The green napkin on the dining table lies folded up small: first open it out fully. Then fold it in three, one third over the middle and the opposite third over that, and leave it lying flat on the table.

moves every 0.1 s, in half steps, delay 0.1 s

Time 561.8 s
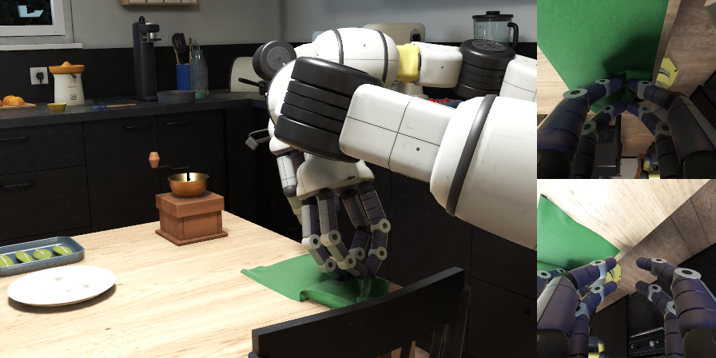C512 R527592610527596494522500598039t529468734i529533735m471533735r471465735e621520630 L540608558520593468585499552004t529514735i529484734m471489735r471512735e519521467

Rr500502499 Lt500494499i500505500m500506499r500493499
Rr500501500 L500502500t500494500i500506500
Lt500494499
Lt500493497i500509496m500512495r500489495
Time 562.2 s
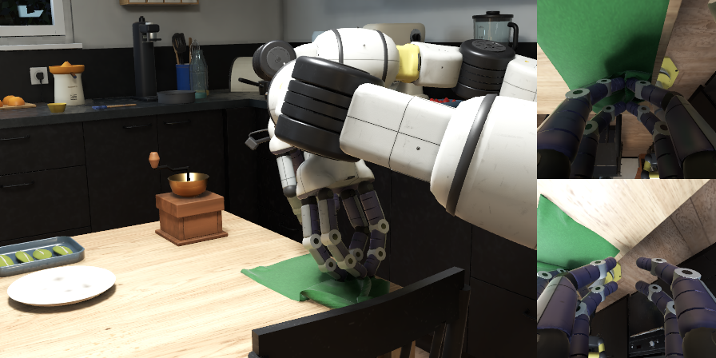C512 R527592610527596494522500598039t529468734i529533735m471533735r471467734e621520630 L540607558520593468585500552000t529510736i529485736m471489737r471510737e519521467

Lt500483492i500522490m500525489r500476489
R499500498 L502502499t500476487i500533483m500536481r500465481
R499500491 L502488496503500501500t500474487i500536482m500538480r500463480
R500500481 L504472491505500504500m500537480
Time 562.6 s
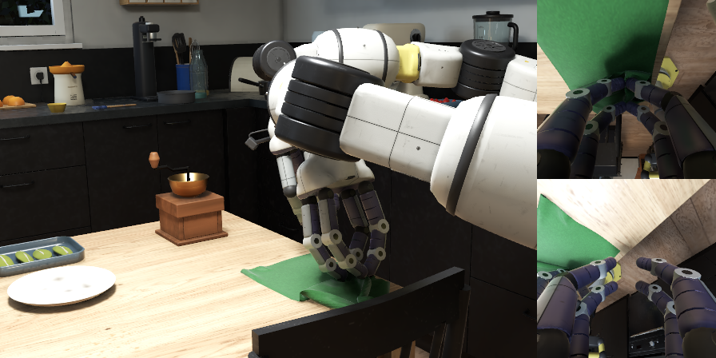C512 R527592610527596494522500598039t529468734i529533735m471533735r471467735e621520630 L540607557520593468585500552000t530510736i529486735m471491736r471510736e519521467

R500502472 L514456477509500506500
R499504471 L527452463512502509500
R496510467 L537456442514506512500
R499510463 L544466426515506514500e483448403
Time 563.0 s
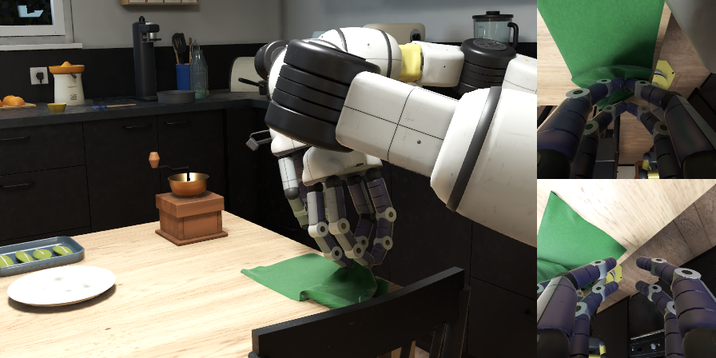C512 R527593605525597494521501598039t529468734i529533735m471533735r471468735e622519631 L543599552517595475584499554000t530510736i529486735m471491736r471510736e517516457

R498512466 L544480422515504510500e483460403
R500512472 L538492428513502506500
R499516479 L531500439508500502500
R500516481 L524502451504500500500
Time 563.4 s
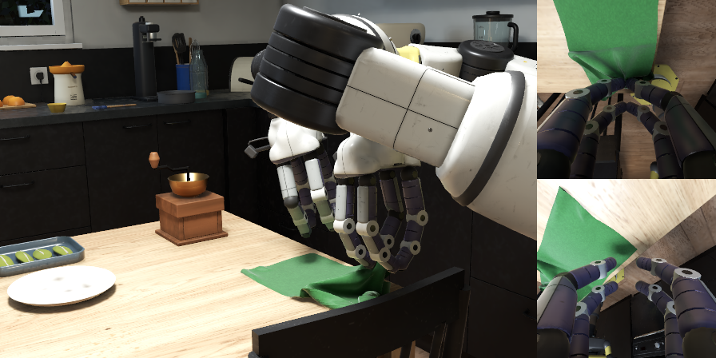C512 R527595598527596494522500598039t529468734i529533735m471533735r471468735e619520628 L552596536507599487585501552000t530510736i529486735m471491736r471510736e513507436

R498510489 L516502472502500499500
L505500490
R501500502 L500500500t500476488i500533484m500534482r500465482
Lt500478489i500530486m500531484r500468484
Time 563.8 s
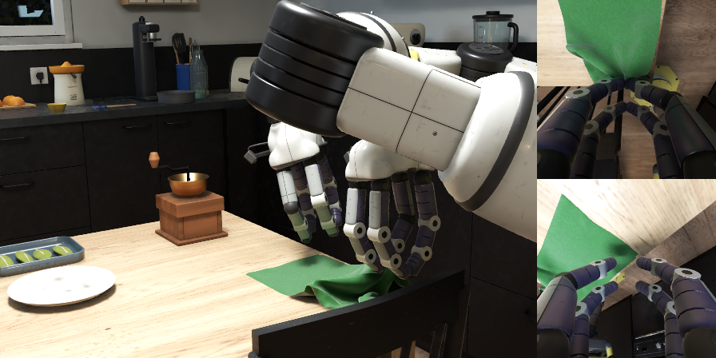C512 R527597596527596494522500598039t529468734i529533735m471533735r471468735e619521627 L554596531506599489585500552000t530510736i529486735m471491736r471510736e512506429

R500500500 Lt500484492i500522490m500524489r500476489
Lt500486494i500518492m500520491r500480491
hold
hold
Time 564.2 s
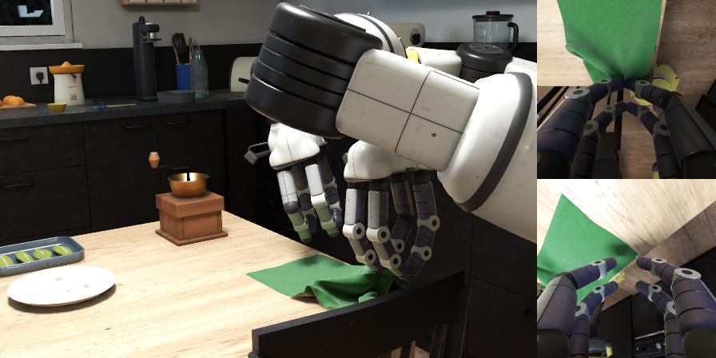C512 R527597596527596494522500598039t529468734i529533735m471533735r471468735e619521628 L554596531507599488585500552000t530510736i529486735m471490736r471510736e512506429

hold
R512508488
R522520478
R521530480
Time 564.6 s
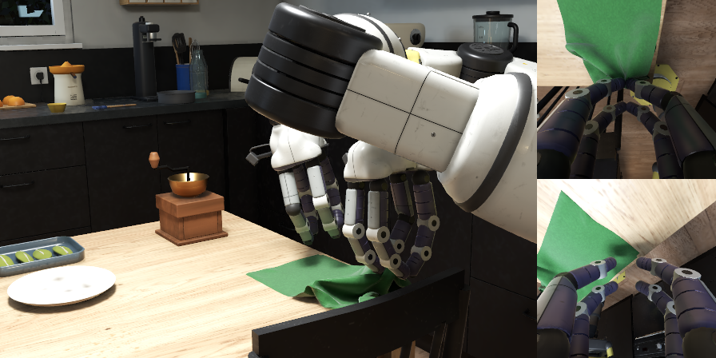C512 R528599594527596494522500598039t529468734i529533735m471533735r471468735e619521628 L554596531507599488585500552000t530510736i529486735m471490736r471510736e512506429

R515536486e508506514
R508536493
R504530495
R501524497
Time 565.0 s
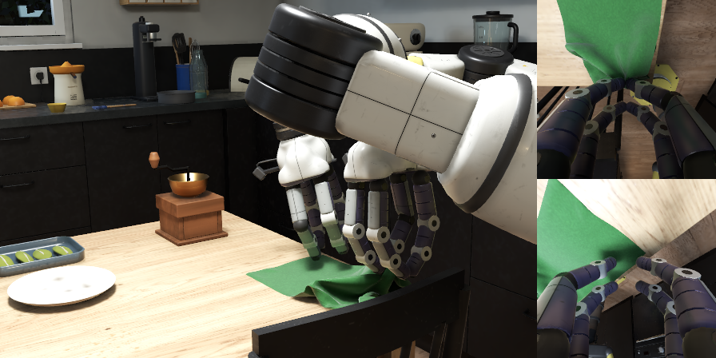C512 R531606591527596494522499598039t529468734i529533735m471533735r471467735e621523631 L554596531507599488585500552000t530510736i529486735m471490736r471510736e512507429

R502518499
R500510500
hold
hold
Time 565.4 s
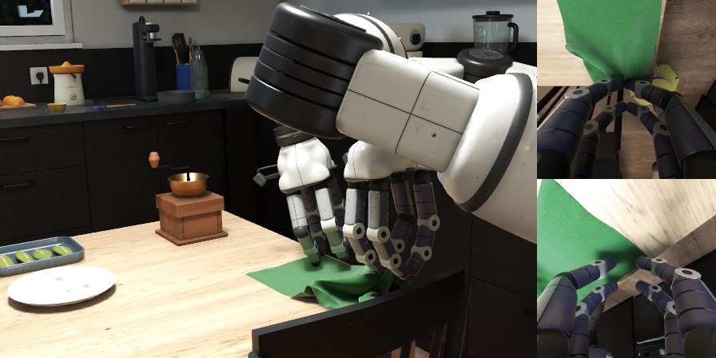C512 R531609591527596494522500598039t529468734i529532734m471533735r471467735e621525632 L554596531507599488585500552000t530510736i529486735m471490736r471510736e512507429

Rt500499500
Rt500504500i500496500m500495500r500505500
R501504497
R499502494t500504500m500495500r500505500
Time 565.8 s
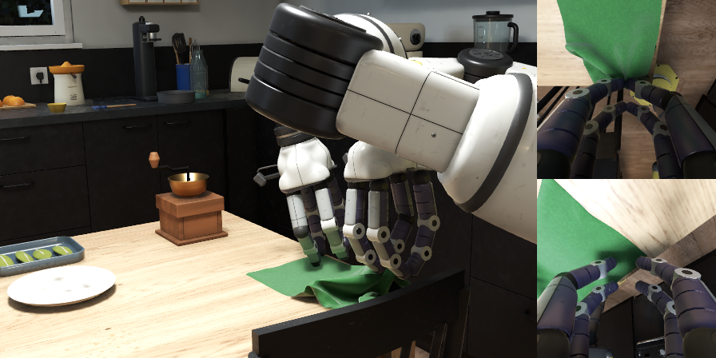C512 R531609591527596494522500598035t529470734i529531734m471529735r471471735e621525632 L554596531507599488585500552000t530510736i529486735m471490736r471510736e512507429

R499502494t500504500i500496500m500495500r500505500
R499502494t500504500i500496500m500495500r500505500
R500502493t500504500i500496500m500495500r500505500
R499502491t500504500i500496500m500494500r500505500
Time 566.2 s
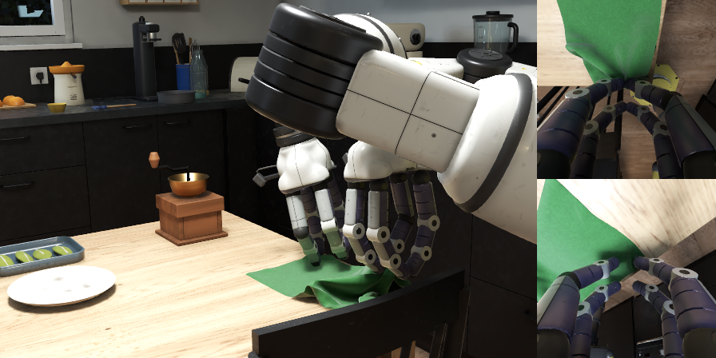C512 R531609590527596494522500598027t529475734i529527734m471525735r471476735e620525631 L554596531507599488585500552000t530510736i529486735m471490736r471510736e512507429

R498502492t500504501i500496501m500495500r500505500
R498502492t500504501i500496501m500494500r500505500
R499502494t500504500i500496500m500494500r500505500
R500502493t500506500i500494500m500494500r500505500
